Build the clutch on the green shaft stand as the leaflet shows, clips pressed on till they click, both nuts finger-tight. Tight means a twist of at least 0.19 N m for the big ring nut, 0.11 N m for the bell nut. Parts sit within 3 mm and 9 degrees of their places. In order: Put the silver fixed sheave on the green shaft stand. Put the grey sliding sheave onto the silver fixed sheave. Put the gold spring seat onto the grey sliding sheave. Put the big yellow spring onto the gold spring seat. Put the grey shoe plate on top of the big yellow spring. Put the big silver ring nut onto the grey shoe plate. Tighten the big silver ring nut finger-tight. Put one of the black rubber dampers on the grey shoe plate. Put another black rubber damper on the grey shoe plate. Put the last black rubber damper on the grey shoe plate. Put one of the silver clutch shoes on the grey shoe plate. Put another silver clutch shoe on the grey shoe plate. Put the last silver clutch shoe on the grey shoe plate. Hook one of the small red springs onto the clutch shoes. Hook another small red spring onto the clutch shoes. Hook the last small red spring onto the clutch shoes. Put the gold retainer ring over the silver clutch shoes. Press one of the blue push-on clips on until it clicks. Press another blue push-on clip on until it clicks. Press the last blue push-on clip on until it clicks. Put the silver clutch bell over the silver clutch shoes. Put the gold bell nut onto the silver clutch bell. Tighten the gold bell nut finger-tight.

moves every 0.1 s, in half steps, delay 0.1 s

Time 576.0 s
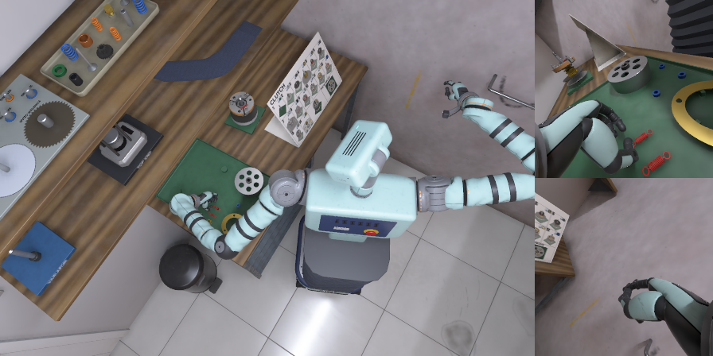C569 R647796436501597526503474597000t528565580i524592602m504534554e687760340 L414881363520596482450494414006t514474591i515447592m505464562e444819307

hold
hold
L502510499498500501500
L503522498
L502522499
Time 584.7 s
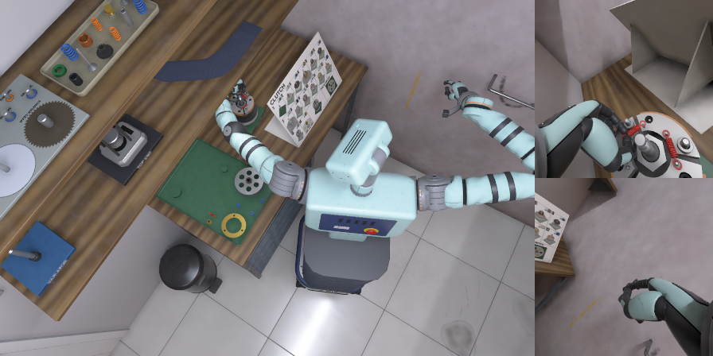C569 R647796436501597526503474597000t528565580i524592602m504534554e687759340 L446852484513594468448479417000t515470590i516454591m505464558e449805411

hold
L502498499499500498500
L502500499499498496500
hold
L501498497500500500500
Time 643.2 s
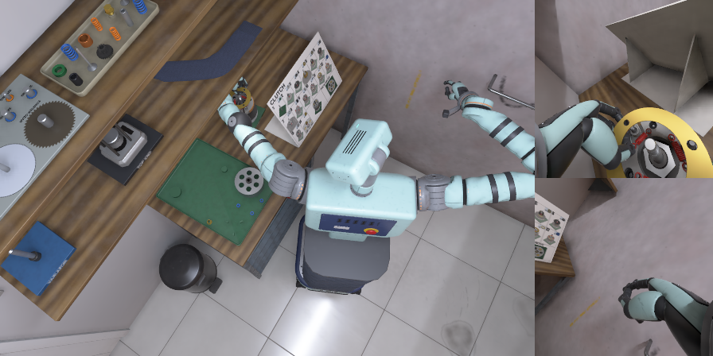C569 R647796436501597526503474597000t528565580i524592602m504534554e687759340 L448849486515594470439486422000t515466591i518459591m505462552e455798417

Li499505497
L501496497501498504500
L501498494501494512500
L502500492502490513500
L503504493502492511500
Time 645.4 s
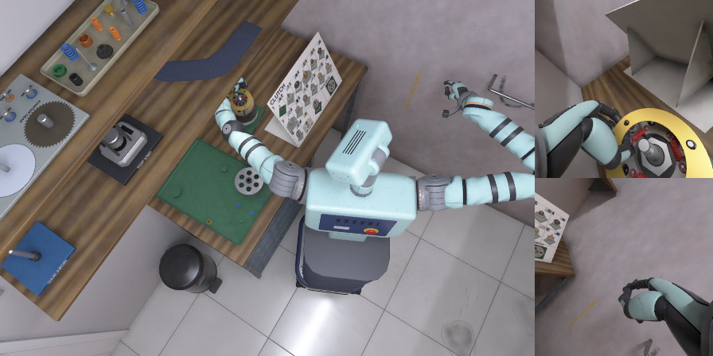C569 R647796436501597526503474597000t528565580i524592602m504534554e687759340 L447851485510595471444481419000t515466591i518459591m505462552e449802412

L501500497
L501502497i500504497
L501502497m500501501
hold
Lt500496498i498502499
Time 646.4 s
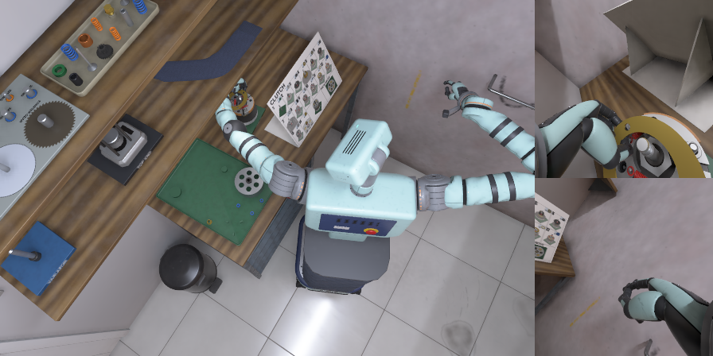C569 R647796436501597526503474597000t528565580i524592602m504534554e687759340 L448853485510595471444481420000t513465591i516458591m505463554e450803412

Lm500500499
hold
hold
L501492497505500504500m500500499
L501486497508502509500
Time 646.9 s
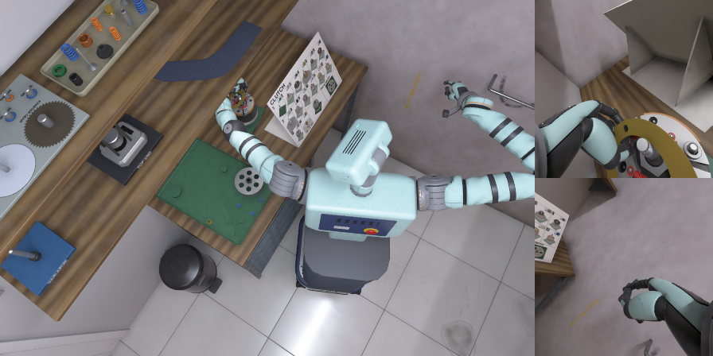C569 R647796436501597526503474597000t528565580i524592602m504534554e687759340 L448852485510595471444481419000t513465590i518459591m505462554e449803411

L501484497507502510500
L501484497507502510500
L502482496507502510500
L502482496507502510500
L502480496507502510500
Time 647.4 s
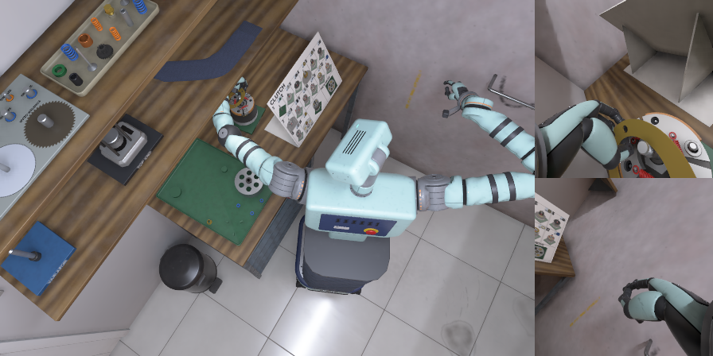C569 R647796436501597526503474597000t528565580i524592602m504534554e687759340 L447849485500597478444482419000t513465590i518459591m505462553e444803406

L502480496508502512500
L502478496508504512500
L503480498507504510500i500507496
Li499505497
L501494497501500502500
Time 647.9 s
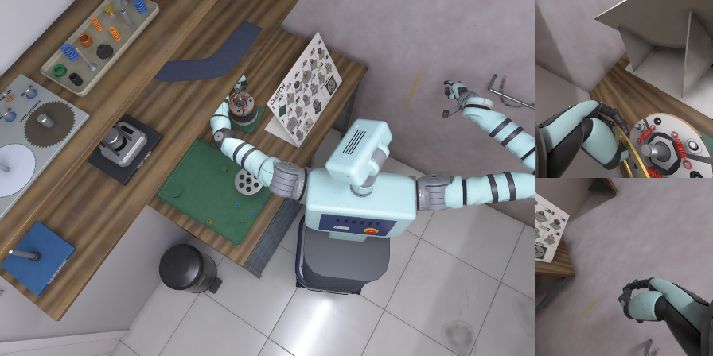C569 R647796436501597526503474597000t528565580i524592602m504534554e687759340 L447845485490598484444481419000t513465590i517459591m505462553e440802403

Lt503494497i500504497
Lt502495497i498502498
hold
Lt502494497i498504498
L503496498i500505497
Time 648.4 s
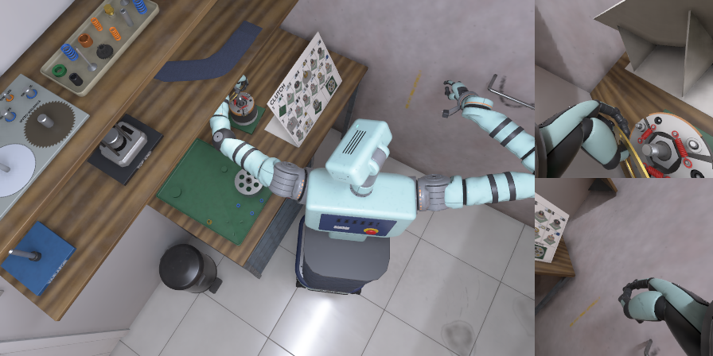C569 R647796436501597526503474597000t528565580i524592602m504534554e687759340 L447845485490598484444481419000t513465590i517458591m505462553e440802402

hold
L502496499
Lt502495497
Li497503498
hold
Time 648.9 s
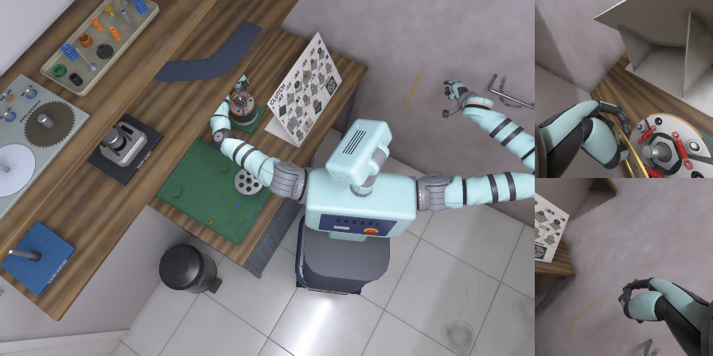C569 R647796436501597526503474597000t528565580i524592602m504534554e687759340 L448845486490598484444481419000t513464590i520460591m505462553e440802403

hold
Lt503494497i501506497
hold
hold
Lt503495497i501504497
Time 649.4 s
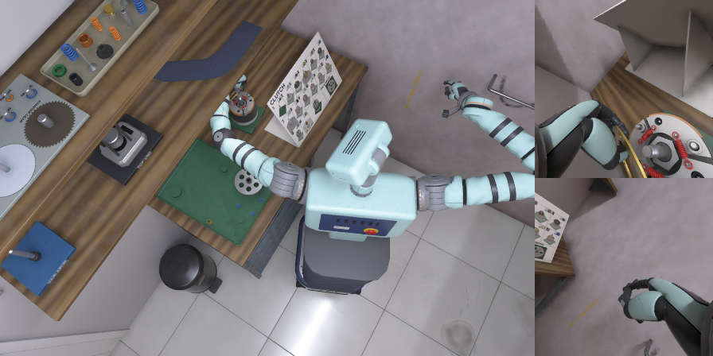C569 R647796436501597526503474597000t528565580i524592602m504534554e687759340 L448845486490598484444481419000t512465590i516458592m505462553e440802403

Lm500500501
hold
Lt503494497i501505497
hold
hold
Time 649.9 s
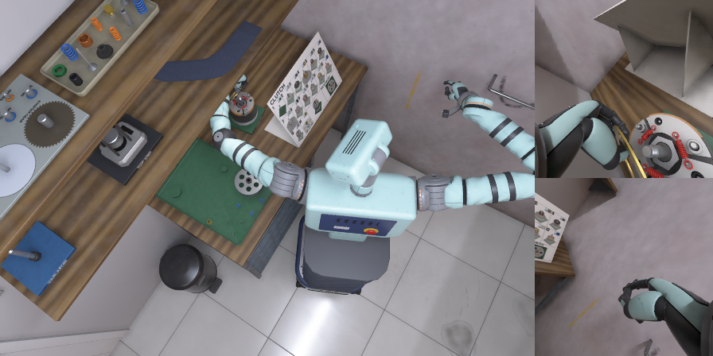C569 R647796436501597526503474597000t528565580i524592602m504534554e687759340 L448845486490598484444481419000t513465590i518459591m505462554e440802403

Lt503495497i499504497
Li498503498
hold
Lt503494497i501505497
Li501506496
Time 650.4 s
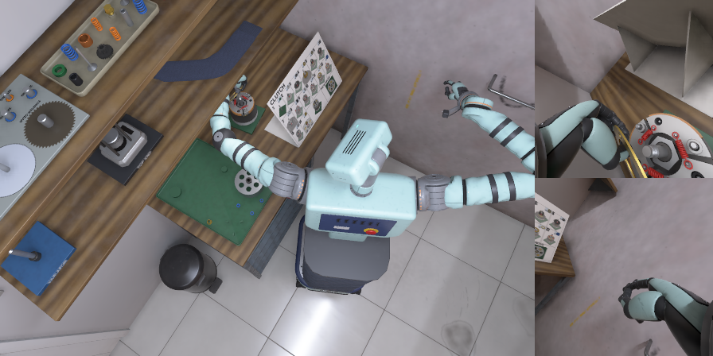C569 R647796436501597526503474597000t528565580i524592602m504534554e687759340 L448845486490598484444481419000t512465590i516458592m505462554e440802403

Lm500500499
Lt502495497i498503498
Lt502496497m500501500
Li498503498m500500501
Lt502495497i499504497
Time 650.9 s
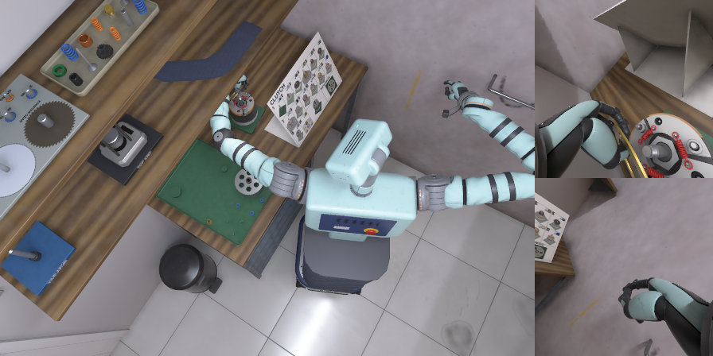C569 R647796436501597526503474597000t528565580i524592602m504534554e687759340 L448845486490598484444481419000t513465590i518459591m505462553e440802403

Lt503494497i500505497
Lm500500499
L499494498t503495498i501504498
L494492499503502505500t503496498i500503498
L489488502507502510500m500500501
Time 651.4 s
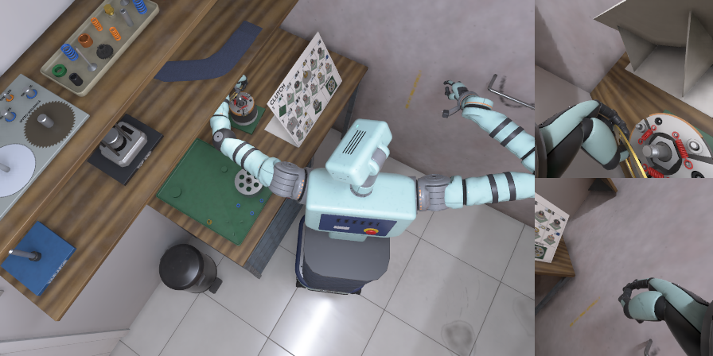C569 R647796436501597526503474597000t528565580i524592602m504534554e687759340 L447845486490598484444481419000t513465590i517458591m505462553e440802403

L485486503509502511500t503495497i500504497m500500501
L485486503508502509500t503494497i501505497m499500500
L485488503507502510500t503495497m500500499
L485486503508502512500i501506497
L487482502509504513500t501497498i499502498
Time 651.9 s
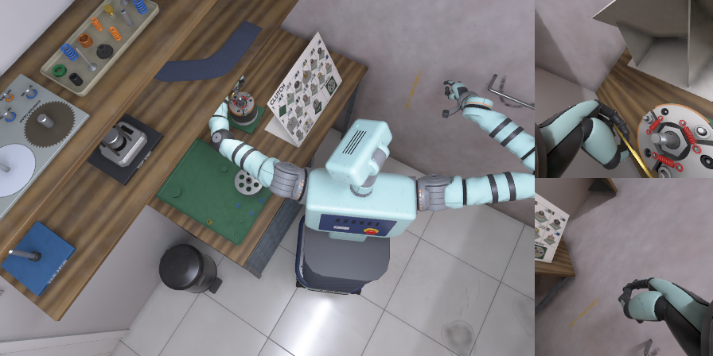C569 R647796436501597526503474597000t528565580i524592602m504534554e687759340 L443842487480598492444482419000t514465590i518459591m505462553e439800401

L488480501509504513500t501497498m500500501
L488480501508502512500t502496498i499503498m500500502
L488478501508502512500t502494497i500505497m500500501
L492478498508504512500t503494497i501506497
L493476497508502512500m500500499
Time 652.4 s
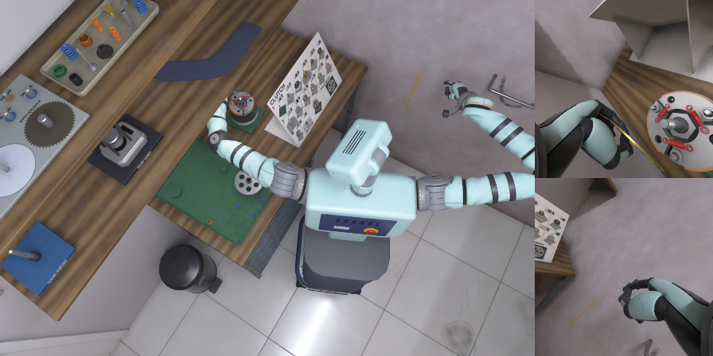C569 R647796436501597526503474597000t528565580i524592602m504534554e687759340 L439837489468595501444482419000t512465590i516458591m506463554e436798398

L497474495507502510500
L500474493506502508500i501506496
L497472492506502508500
L497472492506502508500
L500474493506502508500m500499500
